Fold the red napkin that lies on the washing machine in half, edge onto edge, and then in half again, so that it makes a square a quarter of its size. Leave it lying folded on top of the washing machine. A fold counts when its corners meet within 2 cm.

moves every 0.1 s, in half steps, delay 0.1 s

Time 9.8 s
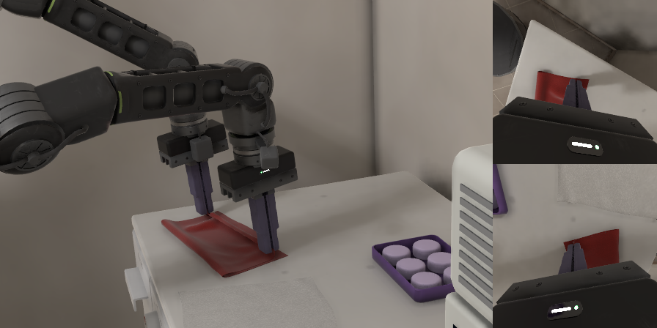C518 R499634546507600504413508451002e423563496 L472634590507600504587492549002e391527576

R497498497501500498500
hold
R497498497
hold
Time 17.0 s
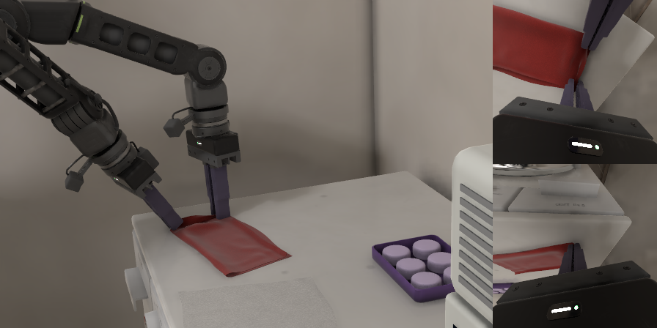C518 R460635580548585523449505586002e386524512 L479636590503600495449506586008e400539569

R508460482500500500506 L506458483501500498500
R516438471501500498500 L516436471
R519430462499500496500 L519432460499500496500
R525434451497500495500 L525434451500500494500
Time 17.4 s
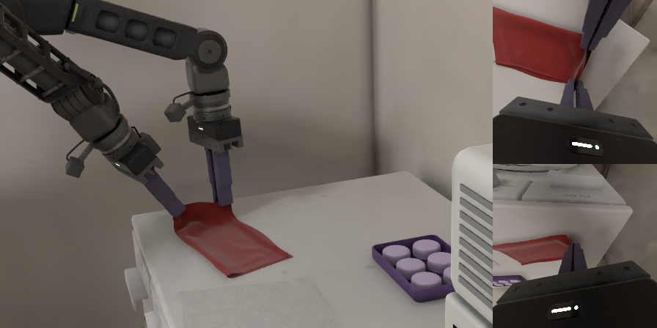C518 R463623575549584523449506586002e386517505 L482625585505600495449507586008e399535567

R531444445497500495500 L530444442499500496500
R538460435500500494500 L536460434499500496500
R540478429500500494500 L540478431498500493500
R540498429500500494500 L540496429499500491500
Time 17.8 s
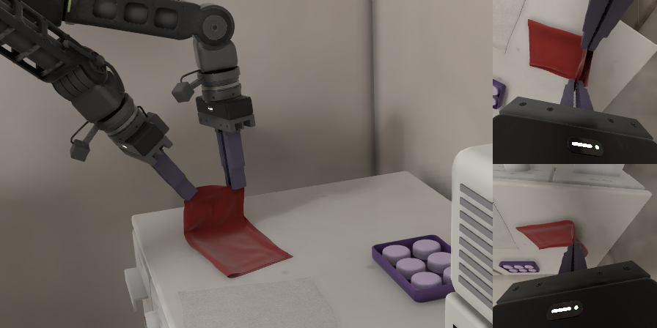C518 R470615563552582523449509586002e387511498 L488616573508600495449509586008e400536563

R540516431498502493500 L540516431500500494500
R536532436498500493500 L538534437500500494500
R531544443500500494500 L531546443498500493500
R523544455499500496500 L523544455498500493500
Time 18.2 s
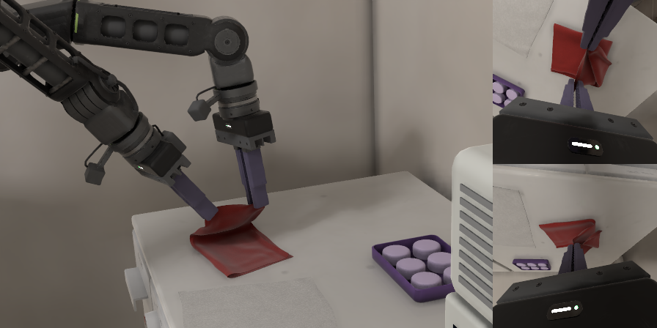C518 R478620549556580522449512586002e388510495 L497621559513599494450511586008e404543556

R514538471499500496500 L516536470
R507520485 L507520485
hold
R498498499 L498498499
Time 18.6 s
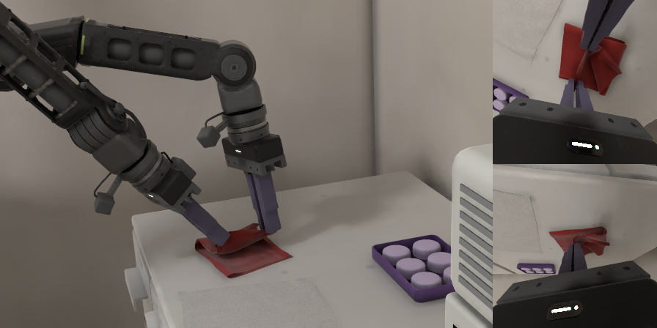C518 R482627543558579522450513586002e388514500 L500628553515599494450513586008e406550554

hold
hold
hold
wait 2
R496500501 L496498501
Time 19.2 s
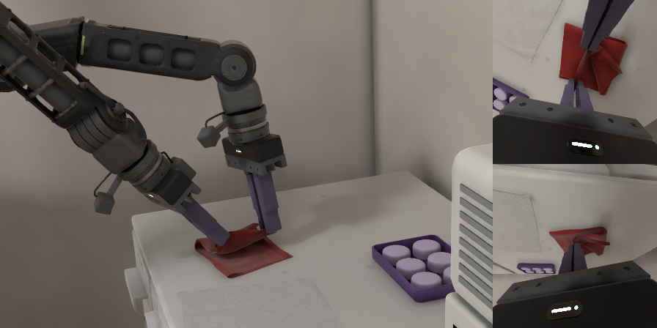C518 R482627543558579522450513586002e388514500 L501628553515599494450513586008e406551554

hold
hold
hold
R502502486501500498500 L499504489501500496500
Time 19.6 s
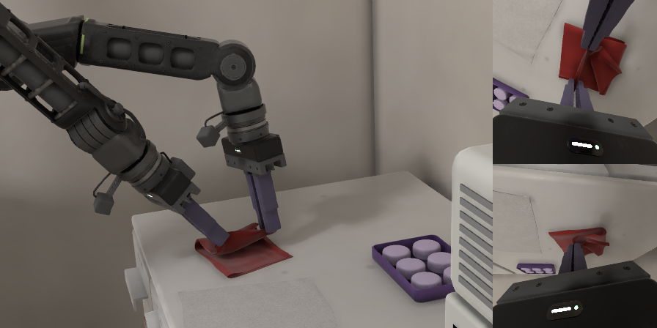C518 R481627544558579522450513586002e388514500 L500628553515599494450513586008e406550554

R506506475504500495500 L502508480504500493500
R507508471505498491500 L504508476505500491500
R508508469505500491500 L504508476505500491500
R507508471505500491500 L503512478505498491500
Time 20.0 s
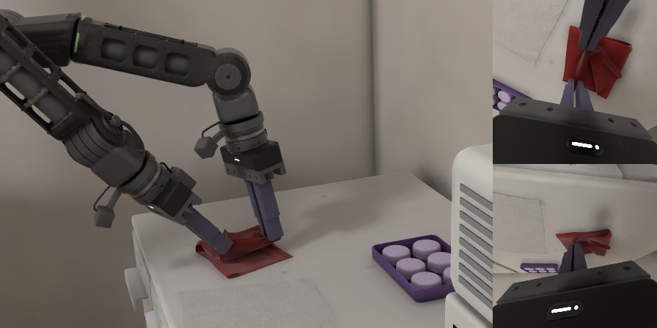C518 R483628539561576524450513585002e386515504 L501630549520598496451513586008e405547551

R506510475505500491500 L504512480505498491513
R503506484 L502506488
hold
hold
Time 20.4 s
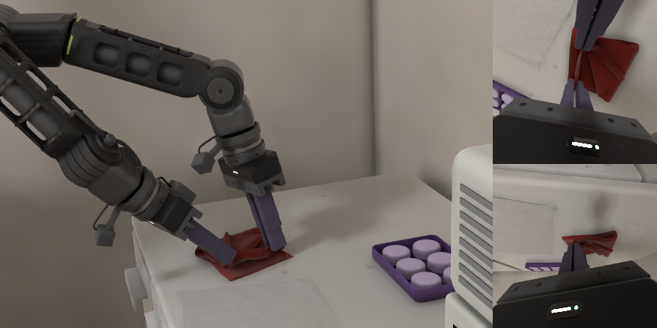C518 R484630534564572526450513586002e383519510 L502632546524597499450513586008e404544547

R498498499
hold
L499498497
L509498492
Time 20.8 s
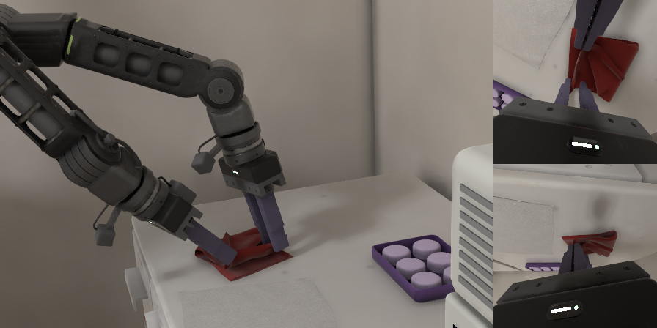C518 R484630534564572526451513586002e383519510 L502632546524597499450513586021e404544547

L520496485
L524498478
L523502476
L518512477
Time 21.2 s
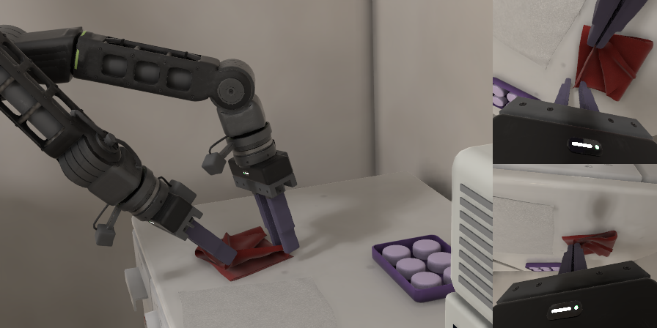C518 R484630534564572526451513586002e383519510 L508632542524597499450513586021e407556546

L511518478
L502514486
hold
hold
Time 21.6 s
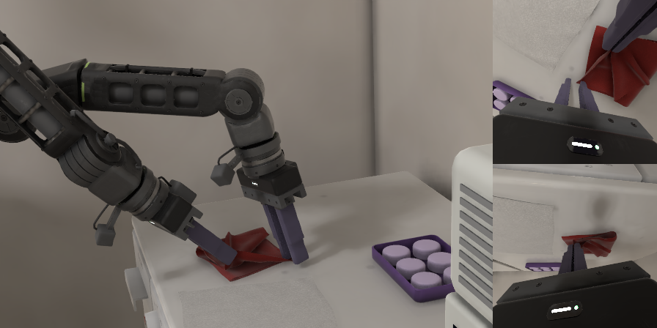C518 R484630534564572526451513586002e383519510 L509635539524597499450513586021e408568546

hold
L493482502497492501500e497478497
L487462506497484501500e497446495
Re499504504 L480456510497474503500e492432493
L470462513496466505508
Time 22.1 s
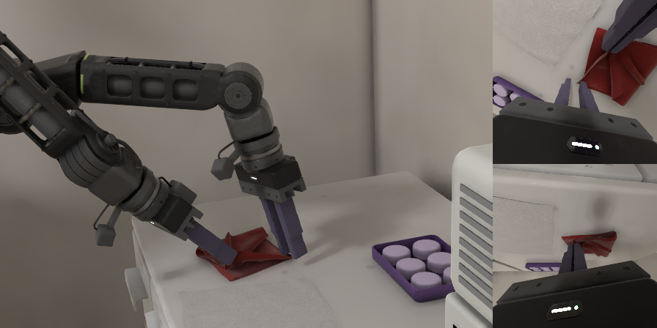C518 R484630534564572526451513586002e382520510 L508630540524597500443514581021e407558545

L467470517496464507500
L465476518496464507500
L463478522496464507500
L461480521496464505500
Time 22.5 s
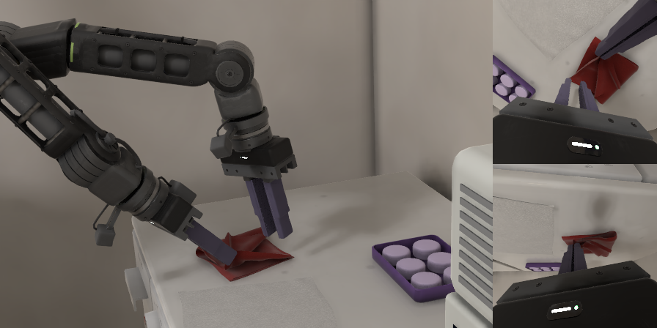C518 R484630534564572526451513586002e382520510 L501624543518598502423513562028e404546544

L460486520496462507500
L460490520496462507500
L460494520497464508500
L460496520497464508500
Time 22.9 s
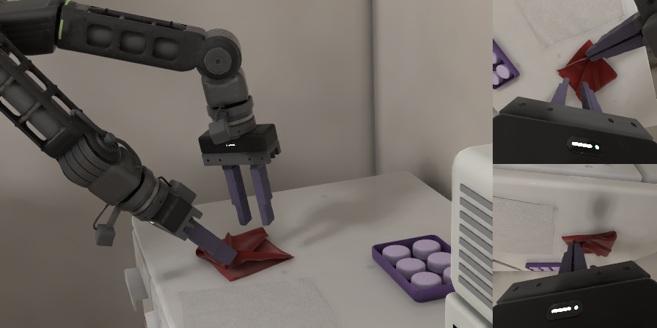C518 R484630534564572526451513586002e382520510 L494622548514599503409511540029e401539544

L461504523496464507500
L461512521496464505500
L467524517496466505500
L473536512496470505500
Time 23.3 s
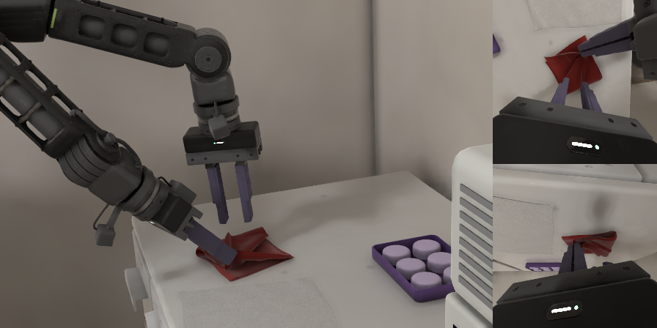C518 R484630534564572526451513586002e382520510 L485624553508600503401507510029e398533544

L484542510499482504500
L492540504
L496524501
hold
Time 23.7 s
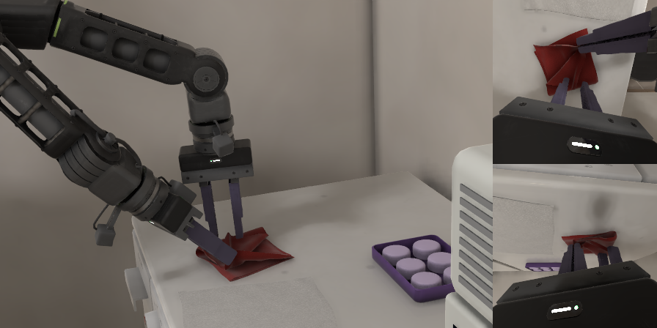C518 R484630534564572526451513586002e382520510 L483632555505600503400505499029e400535544

hold
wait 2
L499498497
hold
hold
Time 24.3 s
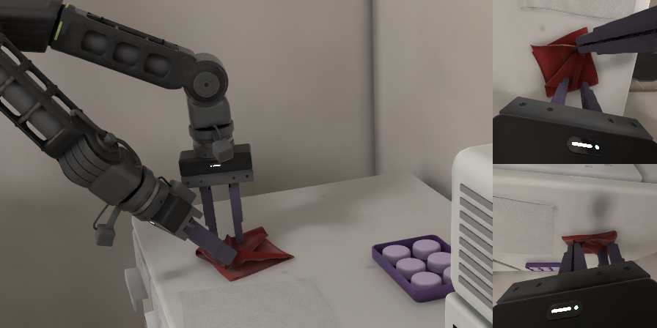C518 R484630534564572526451513586002e382520510 L483633554505600503400505499029e400536544

hold
L500502500
L500504500500500500496
hold
L496500499
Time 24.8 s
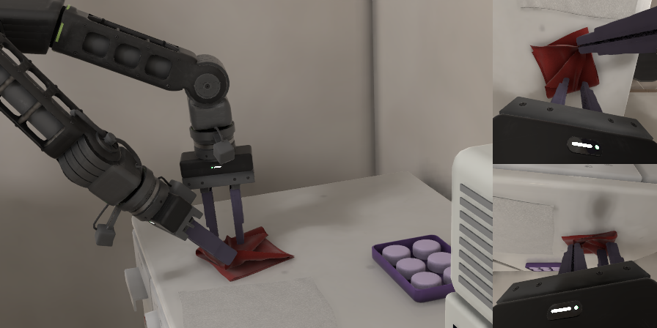C518 R484630534564572526451513586002e382520510 L483633554505600503400505499029e400536544

hold
L498498499500500500496
L498498499500500500496
L498500499500500500496
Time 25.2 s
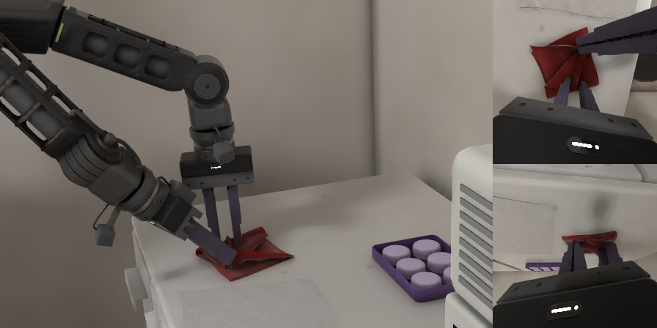C518 R484630534564572526451513586002e382520510 L483633554505600503400505499021e400536544

L498498499500500500496
L498498499500500500496
L498498499500500500496
L498498499500500500496
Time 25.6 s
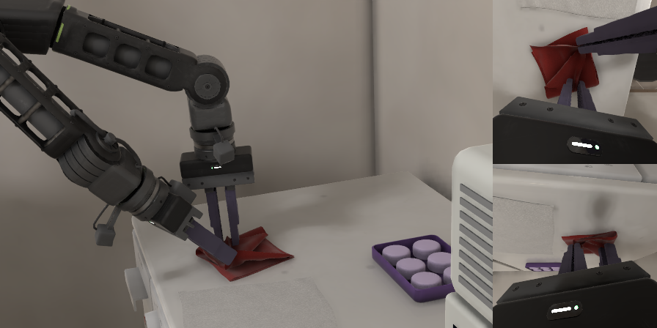C518 R484630534564572526451513586002e382520510 L483633554505600503400505499013e400536544

L498498499500500500497
L498498499500500500497
hold
L498500499500500500497
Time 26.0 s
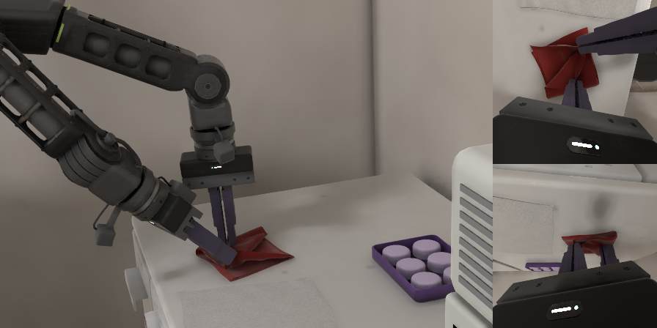C518 R484630534564572526451513586002e382520510 L483633554504600502400504499004e400537544

hold
hold
hold
L503484499501506498500
L506470496501512496505
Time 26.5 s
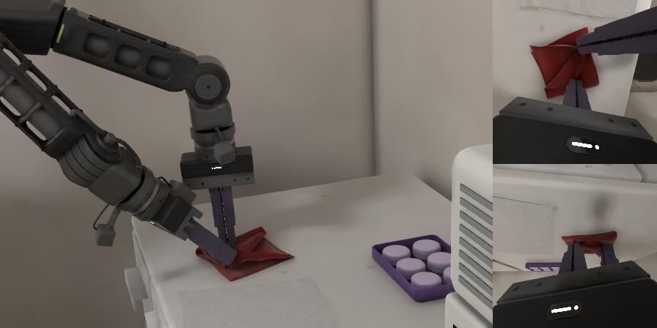C518 R484630534564572526451513586002e382520510 L483634554504600502400504499002e400537544

L508466494501522496500
L510472495501530496500
L512476496502532494500
L515478494502532494500
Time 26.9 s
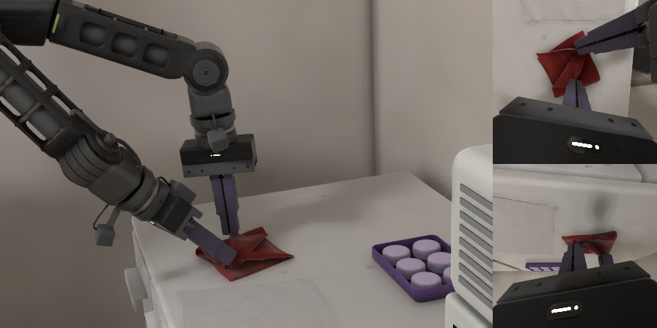C518 R484630534564572526451513586002e382520510 L485628554507600502401507515002e399534545

L518480491504534495500
L518484491504534495500
L520490492502532494500
L522494490502532494500
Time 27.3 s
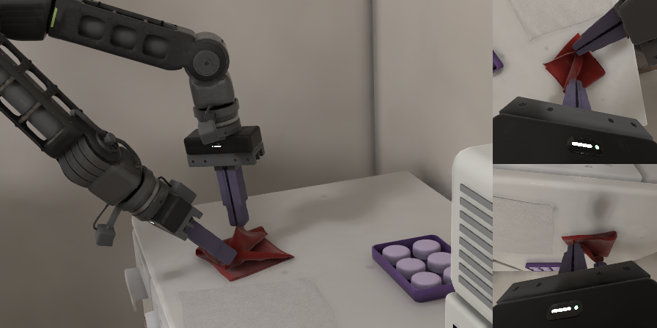C518 R484630534564572526451513586002e382520510 L489624552512599502409510540002e399534546

L522498490502534494500
L522500490502534494500
L521504492502532494500
L520508490502532494500
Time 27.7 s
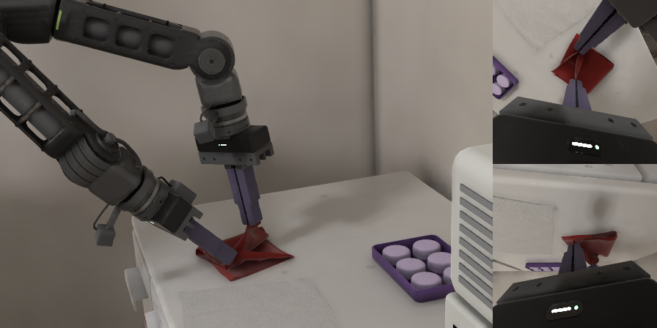C518 R484630534564572526451513586002e382520510 L494623550516599500422513561002e400536548

L518512491502534494500
L518514491502532494500
L515512492501528496500
L510510495501524496500
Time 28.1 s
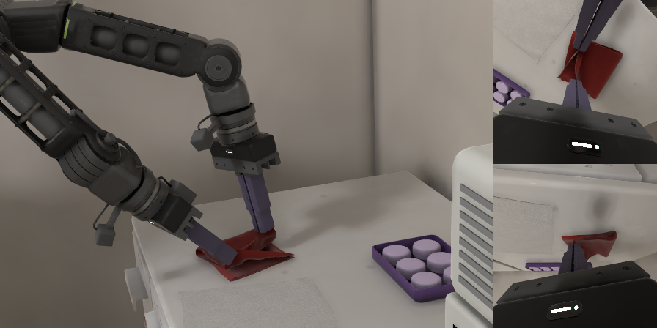C518 R484630534564572526451513586002e382520510 L499626548519598497440514579002e403541550

L505506497501514496500
hold
hold
hold
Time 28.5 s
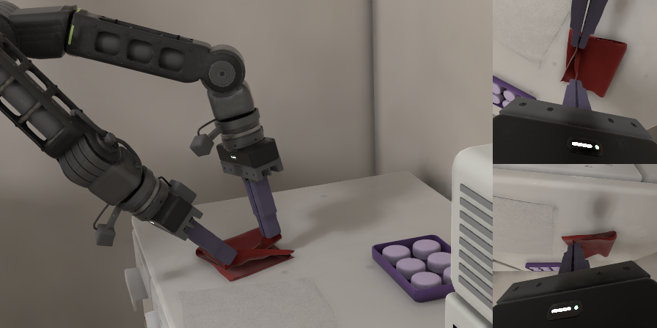C518 R484630534564572526451513586002e382520510 L501628548521598495450515585002e403543551

hold
R500498500 L505508491503500499500
R501500503 L513518481505500497500
R501502503 L515522480506500496500
R502502501 L514520484504500495500
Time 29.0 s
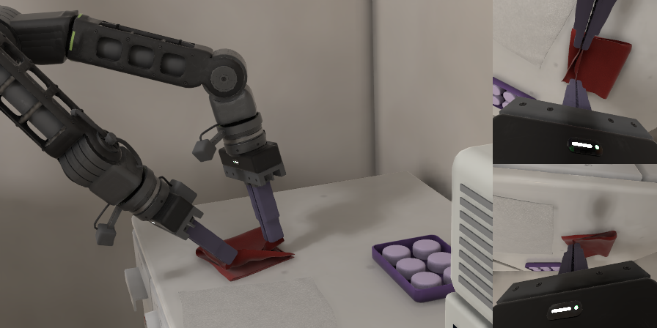C518 R485630535564572526451513586002e382520510 L502630546521598497450514585002e404546549

L506512489
hold
hold
hold
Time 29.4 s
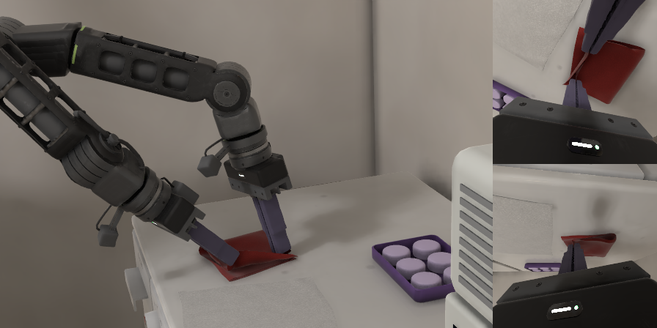C518 R485631535564572526451513586002e383520510 L504633544523597499450513586002e405549547

R498498499500500500518 L498498499500500500518
hold
hold
hold
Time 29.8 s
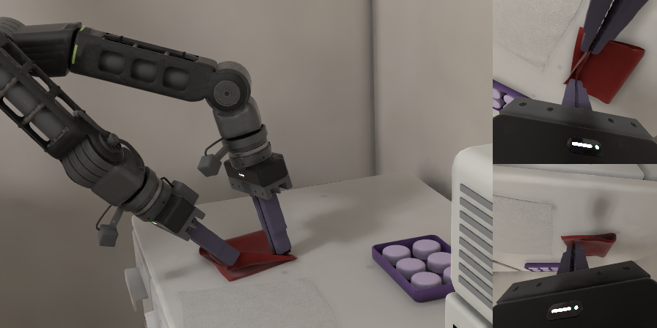C518 R485631535564572526451513586015e383520510 L504633544523597499450513586013e405549547

hold
hold
R499498497
R504498489 L500498500
R511498478 L503500499
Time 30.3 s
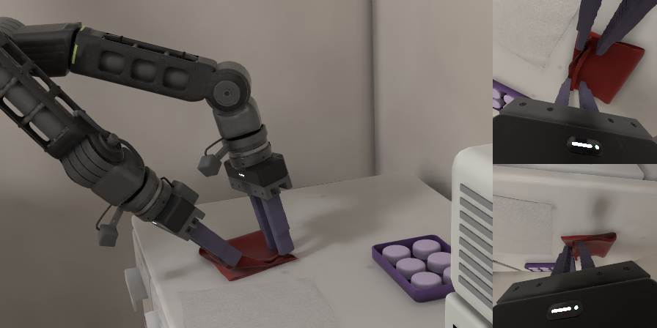C518 R485631535564572526450513586020e383520510 L504633544523597499450513586020e405549547

R515498473 L503502497
R516500471 L505500497
R513508473 L504500499
R509516478 L507500498501500498500
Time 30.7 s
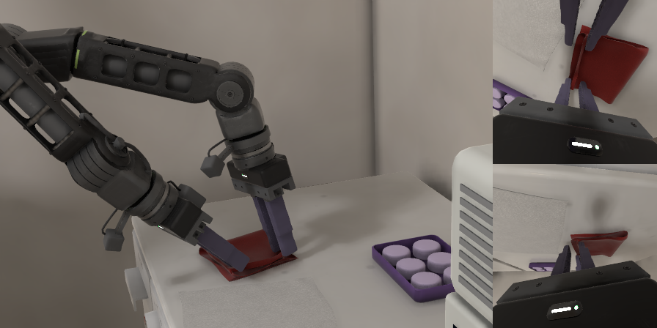C518 R488631529564572526451513586020e387520508 L505633543523597499450513586020e406552547

R506512487 L507500492
L508500488
L509500486
L507500485
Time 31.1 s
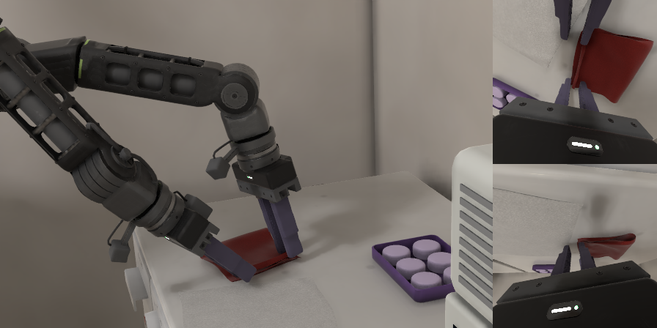C518 R490633526564572526450513586020e389521508 L508634542524597499450513586020e408561547

L502502486499500497500
L500506487
L499502491
hold
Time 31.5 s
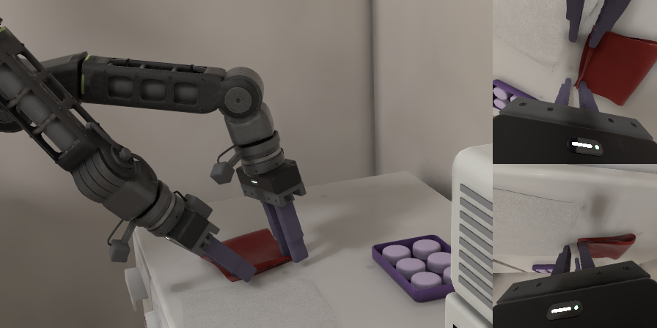C518 R490633526564572526451513586020e389521508 L509635539525597499450514586020e408566546

hold
hold
hold
R499478497 L495474503
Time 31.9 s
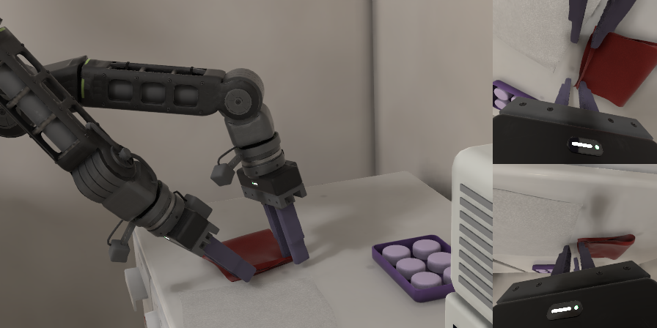C518 R490633527564572526451513586020e389521508 L509635539525597499450514586020e408566546

R500458494500500500506e499484483 L494452504500500500506e502522507
R503456491499500502500e507462454 L491448508502500501500e502522507
R504466489501500504500e524460434 L489462513504500501500e497456497
R507468485501500504500e527466431 L489464513504500499500e490406491
